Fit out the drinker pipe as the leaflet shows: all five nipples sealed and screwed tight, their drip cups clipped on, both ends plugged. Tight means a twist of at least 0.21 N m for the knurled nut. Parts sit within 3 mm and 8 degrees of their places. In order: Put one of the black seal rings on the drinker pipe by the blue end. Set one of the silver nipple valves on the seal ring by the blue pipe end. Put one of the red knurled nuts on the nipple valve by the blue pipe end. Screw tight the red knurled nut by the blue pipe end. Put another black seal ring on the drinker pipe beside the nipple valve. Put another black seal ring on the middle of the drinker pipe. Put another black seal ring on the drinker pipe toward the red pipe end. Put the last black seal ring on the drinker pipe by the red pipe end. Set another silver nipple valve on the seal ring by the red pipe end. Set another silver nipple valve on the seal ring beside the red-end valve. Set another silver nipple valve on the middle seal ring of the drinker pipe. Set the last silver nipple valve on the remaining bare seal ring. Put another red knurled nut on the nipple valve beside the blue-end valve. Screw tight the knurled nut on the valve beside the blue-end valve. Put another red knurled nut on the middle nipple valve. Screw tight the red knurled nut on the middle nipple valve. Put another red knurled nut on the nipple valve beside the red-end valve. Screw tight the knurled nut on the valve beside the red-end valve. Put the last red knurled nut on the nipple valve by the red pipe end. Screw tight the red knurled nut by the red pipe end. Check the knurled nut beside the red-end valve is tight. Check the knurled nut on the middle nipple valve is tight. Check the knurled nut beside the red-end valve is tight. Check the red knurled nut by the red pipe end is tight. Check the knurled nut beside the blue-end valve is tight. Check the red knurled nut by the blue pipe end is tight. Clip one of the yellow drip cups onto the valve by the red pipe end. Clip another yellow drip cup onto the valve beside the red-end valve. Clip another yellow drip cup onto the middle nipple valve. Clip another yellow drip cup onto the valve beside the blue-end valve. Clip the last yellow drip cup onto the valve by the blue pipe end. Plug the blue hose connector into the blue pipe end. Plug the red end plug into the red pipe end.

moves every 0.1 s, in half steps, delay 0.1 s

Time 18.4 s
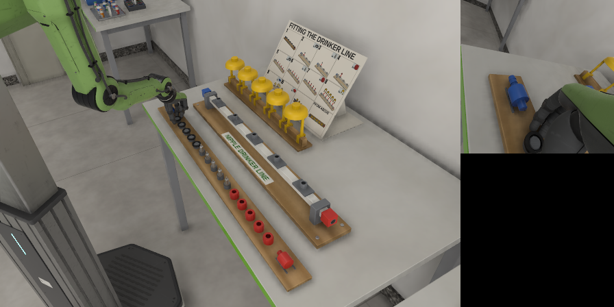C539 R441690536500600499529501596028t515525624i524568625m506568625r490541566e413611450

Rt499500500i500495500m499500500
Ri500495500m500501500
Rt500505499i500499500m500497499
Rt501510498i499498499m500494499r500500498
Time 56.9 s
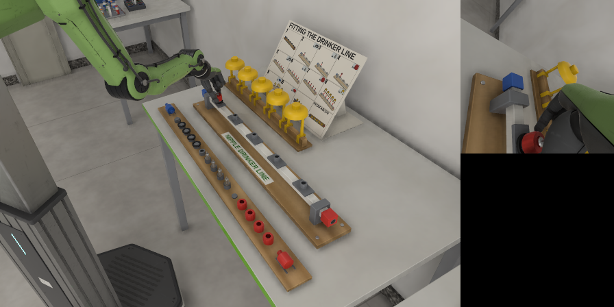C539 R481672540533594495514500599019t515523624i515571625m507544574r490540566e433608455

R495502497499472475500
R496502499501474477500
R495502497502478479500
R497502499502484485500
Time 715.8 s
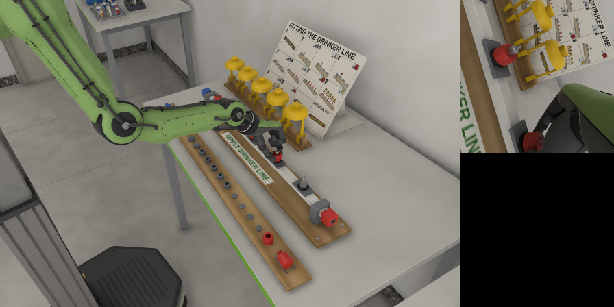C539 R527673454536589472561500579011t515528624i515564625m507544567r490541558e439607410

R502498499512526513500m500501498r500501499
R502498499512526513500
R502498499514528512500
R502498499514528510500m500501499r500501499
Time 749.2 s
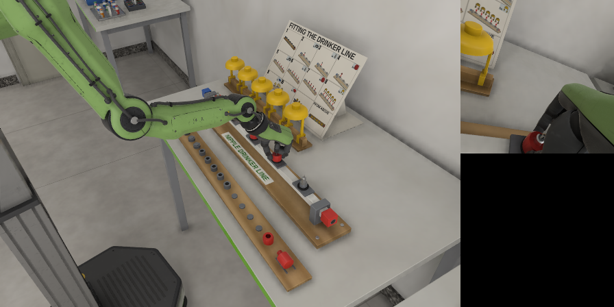C539 R528673454499600510600500507011t514528624i515563626m507544564r490542556e443605410

R497500497523524499500
R497500497523524499500t505518495i503482494m500501499r499501499
R498502494525522499500
R498502494526520496500
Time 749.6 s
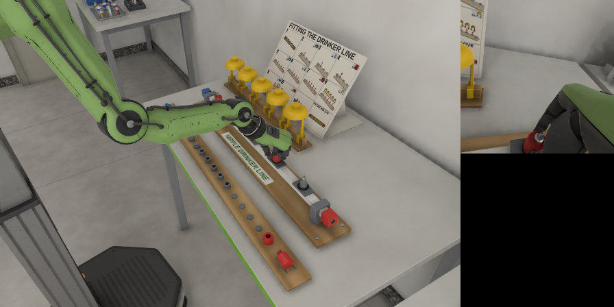C539 R527673454502597525600500490011t513528624i515564626m507545563r490543556e442605407

R498500494525518494500
R499500496522514495500
R499500496520512496500
Rt507518495
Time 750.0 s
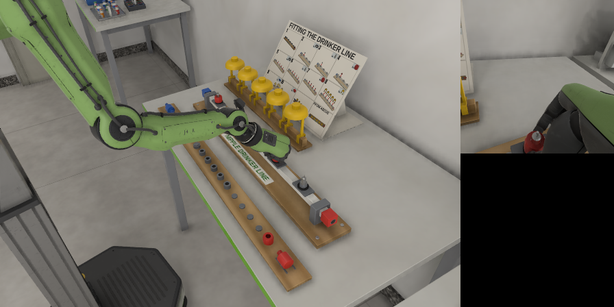C539 R527673454509591541598500478012t513528624i515564626m507545563r489543555e439606403

R499500498
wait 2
Rt504509498i501491497
Rt499500500i500499500
Rt500499500i500501500
Rt500497500i500502500
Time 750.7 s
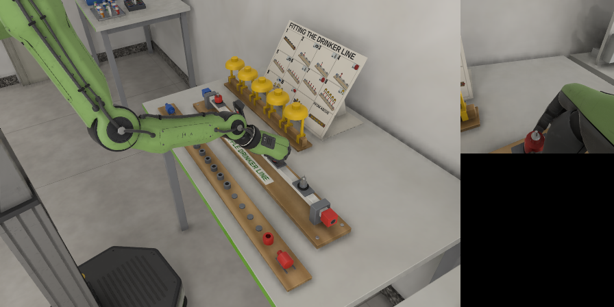C539 R527673454511589545597500475014t512527624i515565626m507545563r489543555e438606403

Rt501496500i500503500
Rt501493500i500508499m500499503r500499502
Rt502496500m500499506r500499505
hold
Ri500501500m499500506r501499505
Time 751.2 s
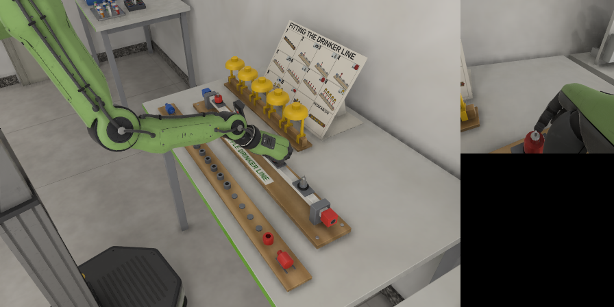C539 R527673454511589545597500475023t513520624i515573625m507544566r489542558e438606402

Rm499500505r501499505
Rm500499505r500499504
Rm500500502r500499503
Rm500500501
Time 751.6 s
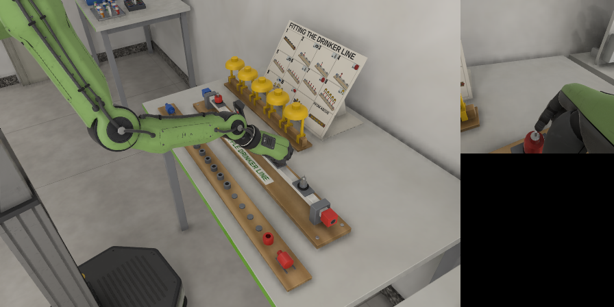C539 R527673454511589545597500475024t514520624i515574625m506544573r490541564e438606402

hold
Rm500500501
R500494500t501496500i500503500
R499482503498500501500
R499466503494500502500
R499454503492500502500
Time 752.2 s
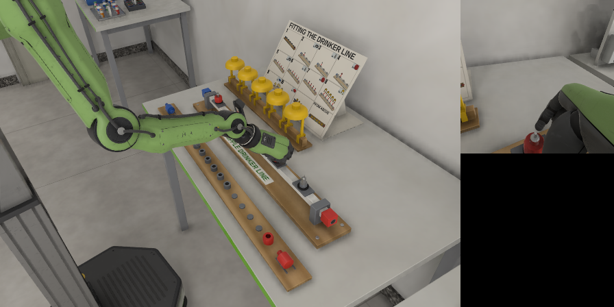C539 R527672454511589544597500475027t515518624i515576625m506544574r490540566e438606402

R496446493493504504500
R487444477494512508500
R481450460495520510500
R479466452498526513500
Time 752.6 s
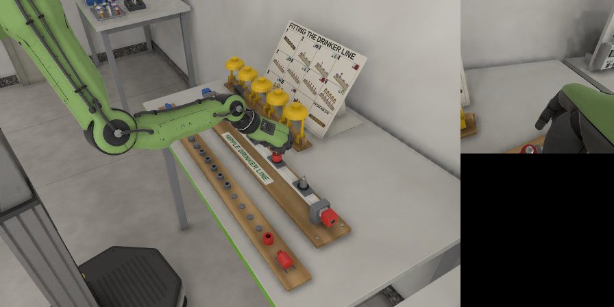C539 R526661452510591540596502471029t515517624i515577625m506544574r490540566e438605397

R484484446496530514500
R488496447496532514500
R494504445494532514500
R496508445493530513500
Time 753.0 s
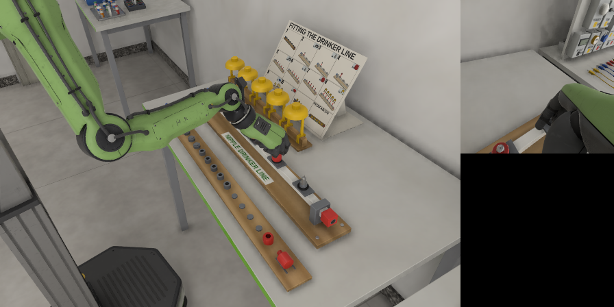C539 R523657441509593536587510453029t515517624i515577625m506544574r490540566e437604391

R496510440490530514500
R494510433487530512500
R494510426485524511500
R493516416480514510500
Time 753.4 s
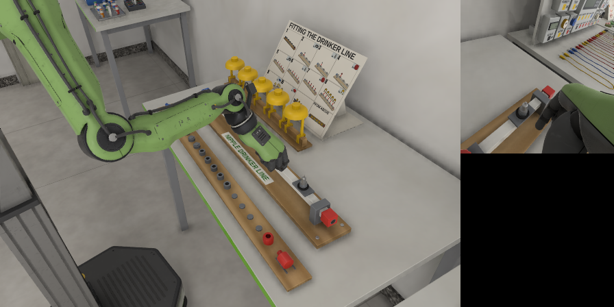C539 R521659429507596528574514434029t515517624i515577625m506544574r490540566e440602388

R491518411478508509500
R491516409479506506500
R489516411481504506500
R490518419483502505500
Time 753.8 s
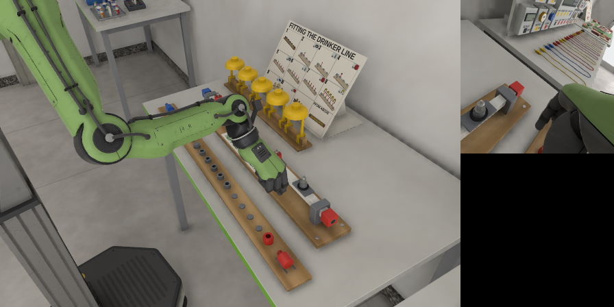C539 R520662411503599514568508427029t515517624i515577625m506544574r490540566e440599381

R493518435487494504500
R493520456490480501500
R497520476494470500500
R496522489496466499500
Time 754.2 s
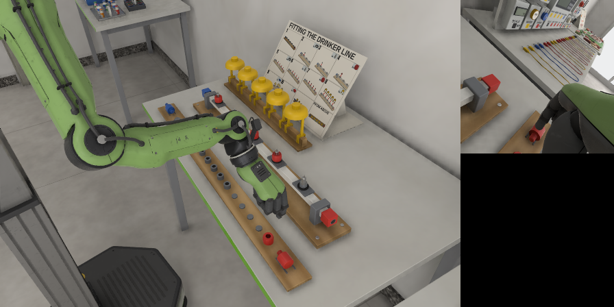C539 R518666397501600504571502430029t515517624i515577625m506544574r490540566e439596375

R498522494496466499500
R499524496497466499500
R499526498498470501500
R500528500498474501500
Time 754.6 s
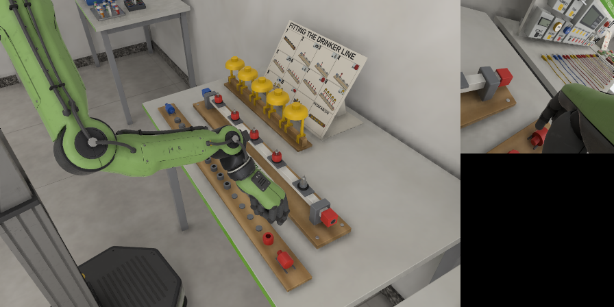C539 R517671395500600501586501449029t515517624i515577625m506544574r490540566e437595371

R501526502500480500500
R501522502500484500500
R499514503500490500500
hold
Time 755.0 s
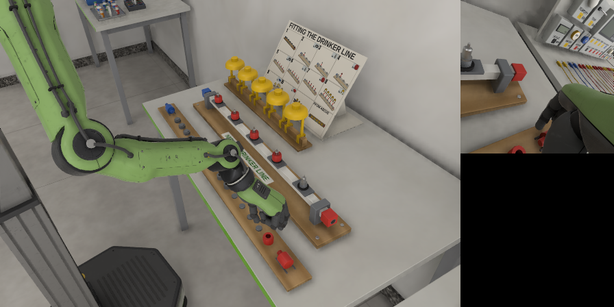C539 R517677395500600500593500463029t515517624i515577625m506544574r490540566e436596372

R500502500500498500500
hold
R500500500
R498502501t500502500i500499500
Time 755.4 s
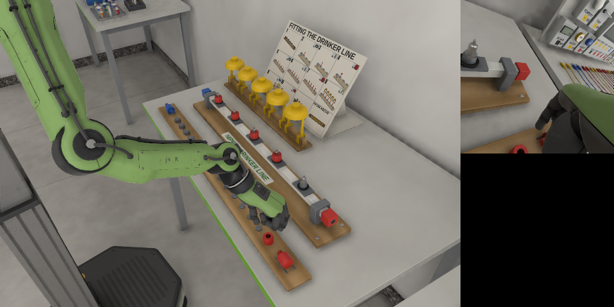C539 R517678395500600500594500465029t515517624i515577625m506544574r490540566e435596372

R498508501500496500500t500508499i500493499m500500499r500500499
R498516501500492500500t500502500i500499500m500499500r500500501
R500518500500490500500t500508499i500493499m500500498r500500499
R499520498500492500500t500498501i500501501m500500501r500500501
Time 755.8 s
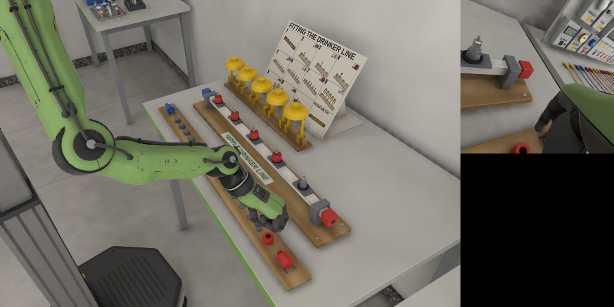C539 R517680395499600500595501469022t515521624i515573625m506543574r490540566e435596373

R499520498500492500500t500505500i500494500m500500499r500500499
R497522499500492500500t500497501i500502501m500500501r500500501
R497522499500492500500
R498524501500492500500
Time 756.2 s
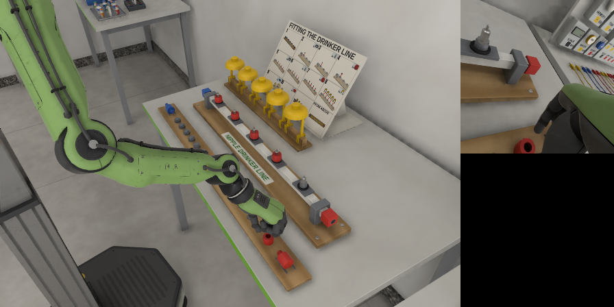C539 R517684394499600500597501474020t515523624i515571626m506543574r490540566e435598375

R501524502500492500500
R501522502500492500500
R500518500500494500500
R500514500
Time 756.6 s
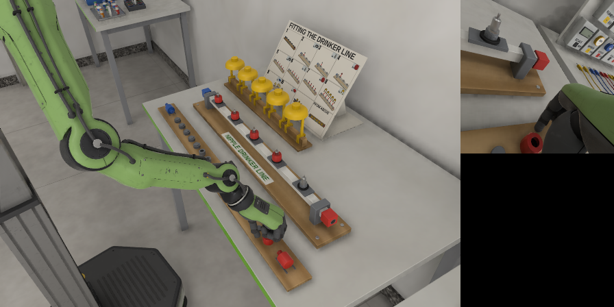C539 R517689394499600500598501480023t515521624i515573626m506543574r490540566e436599378

hold
hold
hold
Rt500506500i500494500
hold
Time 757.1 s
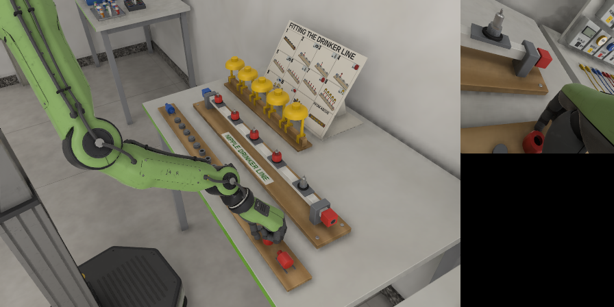C539 R517690395499600500598501480022t515521624i515573626m506543574r490540566e436600379

Ri500493500
Rt500505500i500493500
Ri500493500
Rt500505499i500494498r500500499
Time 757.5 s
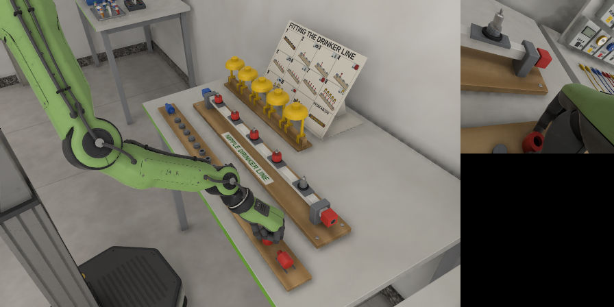C539 R517690394499600500598501480013t515526625i515566626m506543574r490540566e436599379

Rt501510497i502490496m500500497r500500497
Rt501515496i502486495
Rt501515496m500500497r500500497
Ri502486496m500500497r500500497
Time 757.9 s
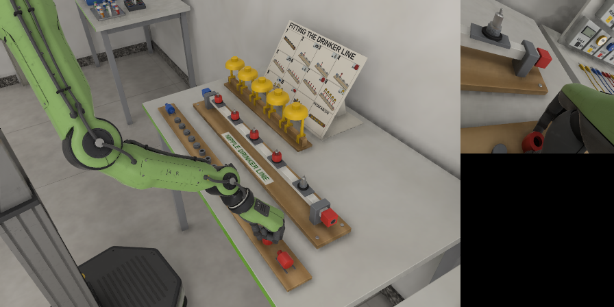C539 R517690394499600500598501480012t516527624i515564625m506544571r490540563e436599379

Rm500500497r500500497
Rm500500497r500500497
hold
R500494500m500500497r500501497
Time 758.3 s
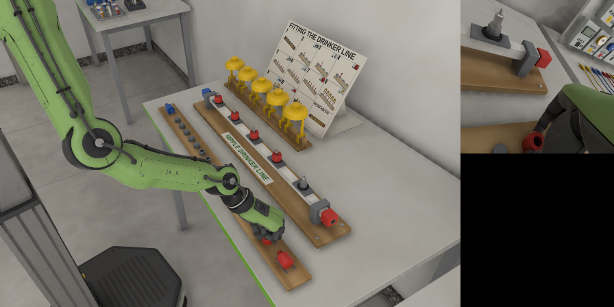C539 R517690394499600500598501480012t516528624i516564625m507544568r490540560e436599379

R501486502500502500500
R500474500500506500500m500500497r500501498
R498462501500512500500
R501450502500518500500m500501498r500501499
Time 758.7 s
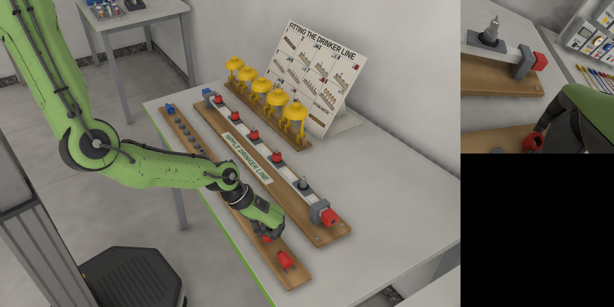C539 R517687394499600500597501477012t516528624i516564625m507544565r490542557e436599377

R502440506500524500500
R506436513500528500500
R513434521500530500500
R521432533500530500500
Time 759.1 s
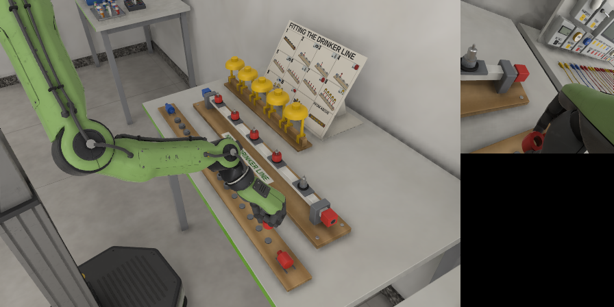C539 R518674396500600500592500461012t516528624i516564625m507545563r490542556e436596372

R526428544500526500500
R533432553500516500500
R541444559500502500500
R549460562501488502500
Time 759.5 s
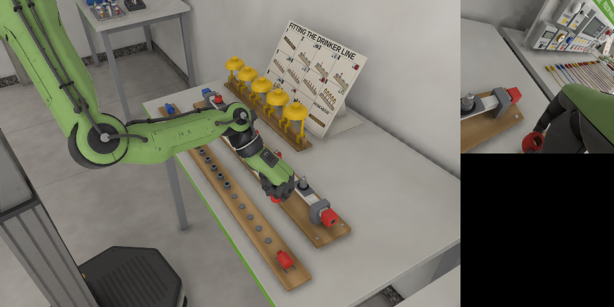C539 R524660405500600501585500447012t516528624i516564625m507545563r490542556e441596376

R556476566500476500500
R560490565500470500500
R557496562500472500500
R550500554500476500500
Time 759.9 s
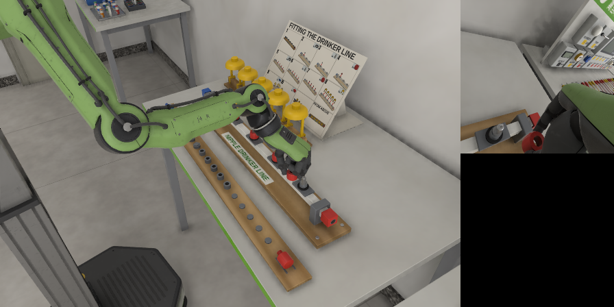C539 R535656418499600500592501462012t516528624i516564625m507545563r490542556e448597387

R538510543500480500500
R525518528500484500500
R512524513499488498500
R503518501501494497500
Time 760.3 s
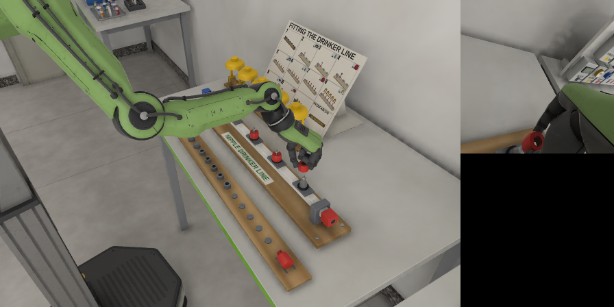C539 R542659426499600500597501475012t516528624i516564625m507545563r490542556e454597398

hold
hold
R500500500
hold
hold
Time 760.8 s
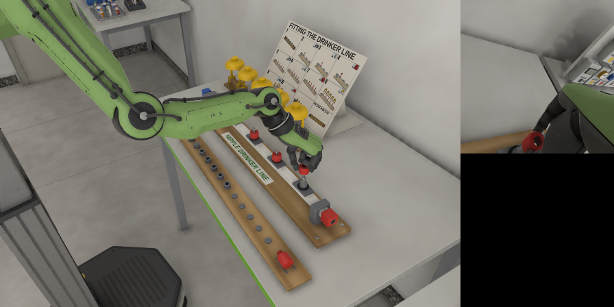C539 R542661426500600501597501476012t516528624i516564625m507545563r490542556e454597398

R502506499500498500500
R501512497
R501518497500496500500
R500520500500496500500
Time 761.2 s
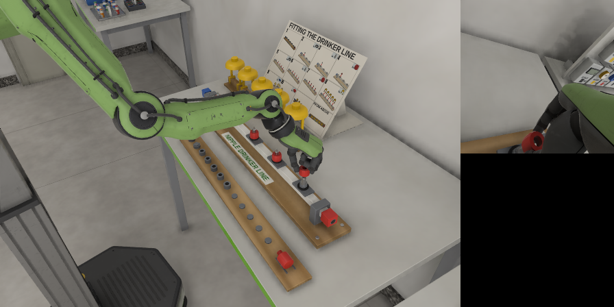C539 R543662426500600500597501477012t516528624i516564625m507545563r490542556e454597399

R500520500500496500500
R500520500500496500500
R500518500500496500500
R498516501500496500500
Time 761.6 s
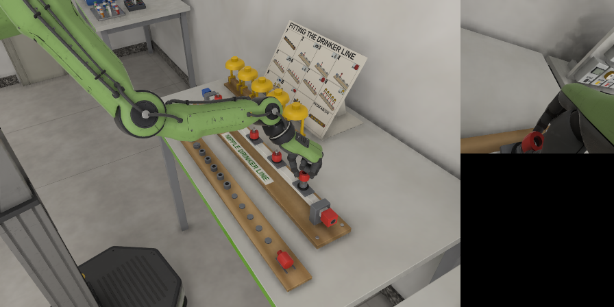C539 R543667426499600500598501480012t516528624i516564625m507545563r490542556e454598400

hold
R499504498
hold
hold
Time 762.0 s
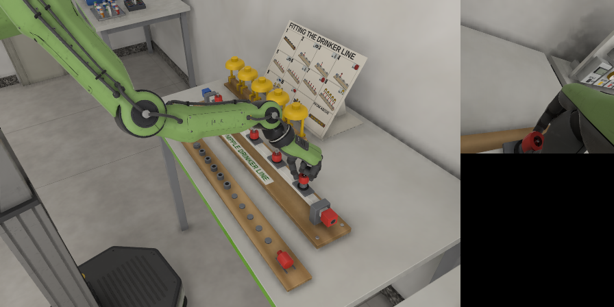C539 R543668426499600500598501482012t516528624i516564625m507545563r490542556e454598401

R500502500500498500500
R500506500
R501508502500498500500
R501506502
R500506500500498500500
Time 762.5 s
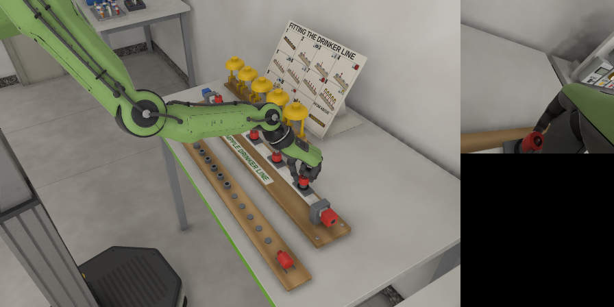C539 R543669426499600500598501483012t516528624i516564625m507545563r490542556e454598401

R500508500
R500508500500498500500
R500506500
R500504500t500515496r500501499
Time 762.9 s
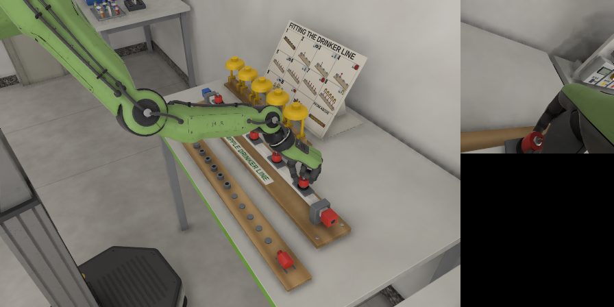C539 R543671426499600500599501484012t516528624i516564625m507545563r490542556e455598402

hold
hold
R499502498504504499500
R499502498506510498500
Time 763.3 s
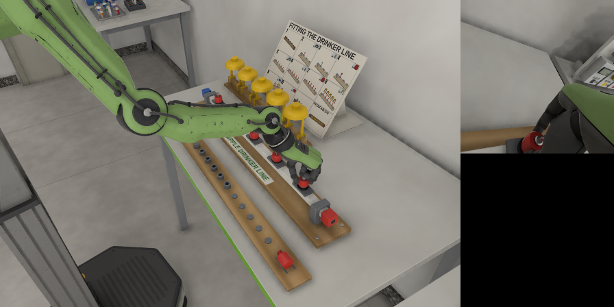C539 R543671426500600500599500484012t516528624i516564625m507545563r490543555e455598402

R499502498510514499500
R499502496512516498500
R499500496515518495500
R499500496517520495500
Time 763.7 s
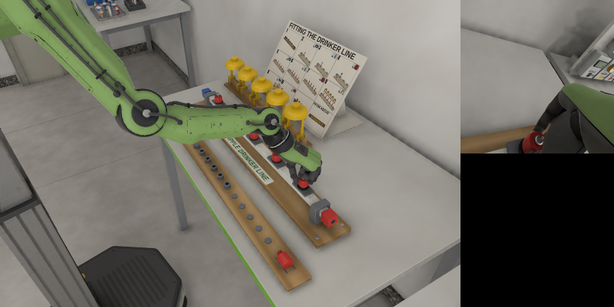C539 R543671426501600506597500476012t514528624i516564625m507545563r490543555e454598402

R499500496519520494500
R501500496519520492500
R501500496520518492500
R499500496520516492500
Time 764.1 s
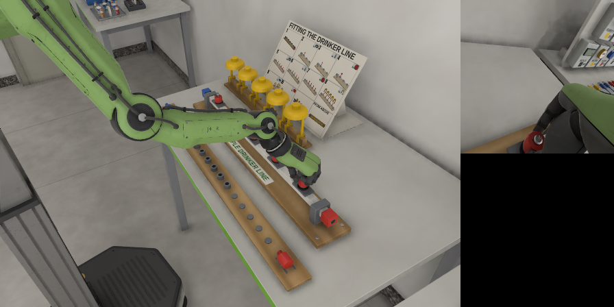C539 R543671426507598519593500463012t514528624i516564625m507545563r490543555e452599399

R499500496520512490500
R499500496518510490500
R499500496516508491500t503515496
R499502498515506493500
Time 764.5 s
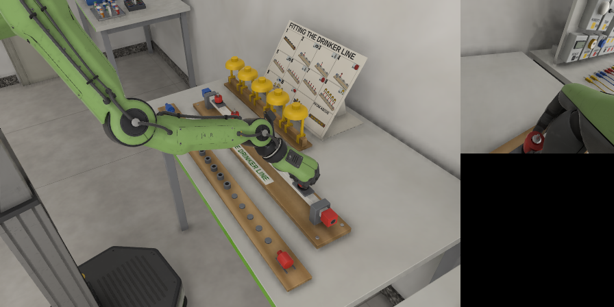C539 R543671426516594531589500454012t514528624i516564625m507545563r490543555e449599395

R499500498509504495500
R500500500
hold
hold
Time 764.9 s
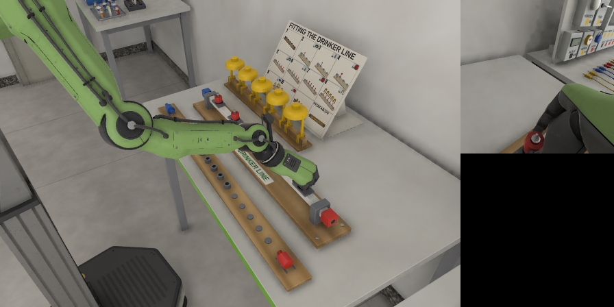C539 R543672426520591536587500451012t514528624i516564625m507545563r490543555e448600394

Rt503511497i501490497
Rt501504499i500497499
Rt500499500i500501500
Rt500498500i500502500
Rt500497500i500503500
Rt500496500i500504500
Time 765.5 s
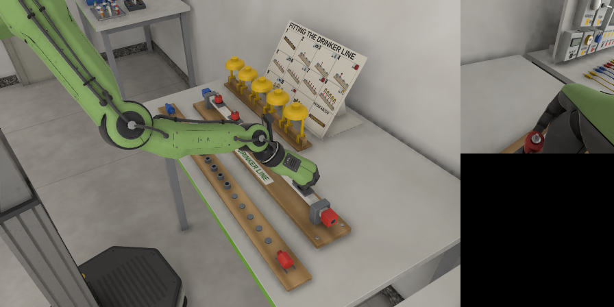C539 R543672426520591536587500451015t514525624i515566625m507545563r490543555e448600394

hold
Rt501499500m500499505r500498504
R500500500498498501500i500501500m500500506r500497506
R501500502489496505500m500500506r500498508
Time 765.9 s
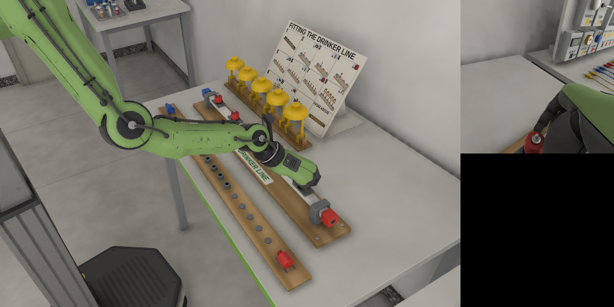C539 R543672426520591536587500451020t514522624i515570625m507544566r490542558e448600394

R501498504480492510500m500500506
R504498507474486512500r500500504
R504498505473482513500
R504498505473478513500m500500502r500500502
